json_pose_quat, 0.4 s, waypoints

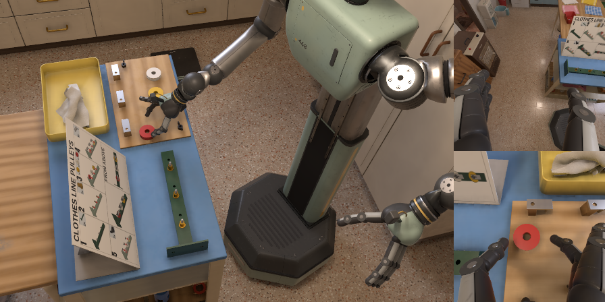R 478 -350 61, 62 -22 -75, -27 -96 6, 71, tips 0 -45 145, 23 101 131, 0 43 146, -23 103 129. L 392 475 467, 72 -15 -68, -27 -96 -7, 126, tips 0 76 145, 23 -74 147, 0 -74 147, -23 -74 147. Base. Camera 912 602 1431, -36 -43 -83, -82 56 7
{"right": {"position": [0.478, -0.350, 0.061], "rotation": [0.074, 0.929, -0.117, 0.344], "gripper": 0.071, "thumb": [0.000, -0.045, 0.145], "index": [0.023, 0.101, 0.131], "middle": [0.000, 0.043, 0.146], "ring": [-0.023, 0.103, 0.129]}, "left": {"position": [0.392, 0.475, 0.467], "rotation": [0.020, 0.906, -0.140, 0.399], "gripper": 0.126, "thumb": [0.000, 0.076, 0.145], "index": [0.023, -0.074, 0.147], "middle": [0.000, -0.074, 0.147], "ring": [-0.023, -0.074, 0.147]}, "base": [0.000, 0.000, 0.000]}

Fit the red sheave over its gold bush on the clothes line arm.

{"right": {"position": [0.493, -0.351, 0.031], "thumb": [0.000, -0.044, 0.145], "index": [0.023, 0.103, 0.129], "ring": [-0.023, 0.103, 0.130]}, "left": {"position": [0.393, 0.475, 0.467]}}
